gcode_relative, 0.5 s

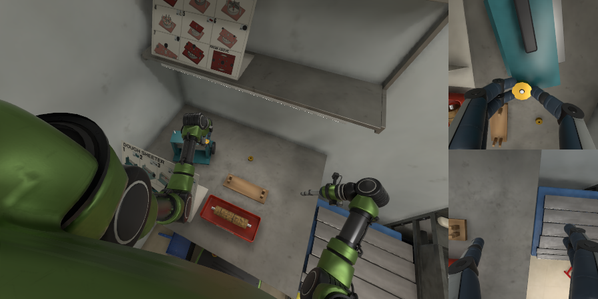R 518 -239 1029, 17 0 -98, 17 -98 3, 126, tips 0 -75 146, 12 74 147, -12 74 147. L 572 368 1023, -2 0 -100, 100 0 -2, 21, tips 0 19 145, 12 -19 146, -12 -19 146. Base. Head 26 57. Camera 97 31 1834, 49 24 -84, 44 -90 0

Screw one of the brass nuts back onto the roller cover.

T2 G91 G1 X0.0 Y-0.3 Z0.0 A-0.3 B-0.5 C-19.8 S6.4
